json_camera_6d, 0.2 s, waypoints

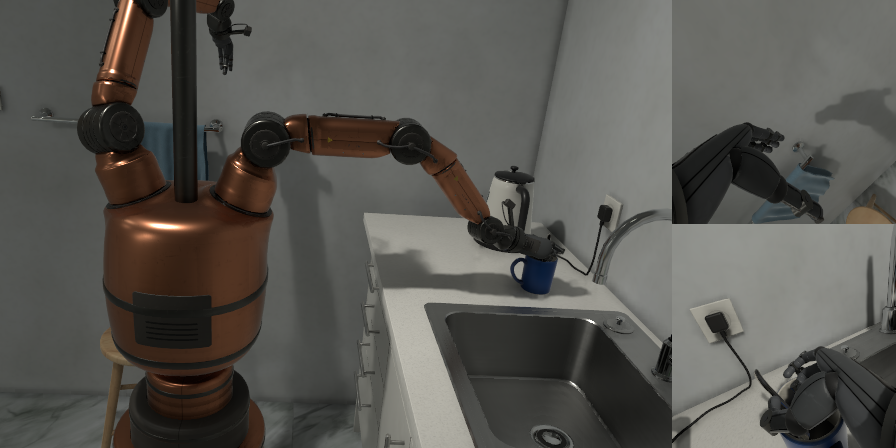R 555 65 1562, 54 19 82, 77 29 -57, 18, tips 14 18 91, 14 60 92, 5 36 62, -8 34 55. L -332 -470 1817, -7 93 35, 4 36 -93, 81, tips 13 10 103, 18 -89 104, 3 -89 105, -11 -90 102. Camera 1590, 7 -93 -35
{"right": {"position": [0.555, 0.065, 1.562], "rotation": [0.342, -0.940, -0.009, 0.769, 0.285, -0.572], "gripper": 0.018, "thumb": [0.014, 0.018, 0.091], "index": [0.014, 0.060, 0.092], "middle": [0.005, 0.036, 0.062], "ring": [-0.008, 0.034, 0.055]}, "left": {"position": [-0.332, -0.470, 1.817], "rotation": [0.996, 0.056, 0.064, 0.040, 0.358, -0.933], "gripper": 0.081, "thumb": [0.013, 0.010, 0.103], "index": [0.018, -0.089, 0.104], "middle": [0.003, -0.089, 0.105], "ring": [-0.011, -0.090, 0.102]}}

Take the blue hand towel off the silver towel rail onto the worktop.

{"right": {"position": [0.544, 0.035, 1.537], "rotation": [0.341, -0.940, -0.009, 0.769, 0.285, -0.572], "gripper": 0.018, "thumb": [0.014, 0.018, 0.091], "index": [0.014, 0.060, 0.092], "middle": [0.005, 0.036, 0.062], "ring": [-0.008, 0.034, 0.056]}, "left": {"position": [-0.332, -0.470, 1.817], "rotation": [0.996, 0.055, 0.063, 0.039, 0.358, -0.933], "gripper": 0.081, "thumb": [0.013, 0.010, 0.103], "index": [0.018, -0.089, 0.104], "middle": [0.003, -0.089, 0.105], "ring": [-0.011, -0.090, 0.102]}}
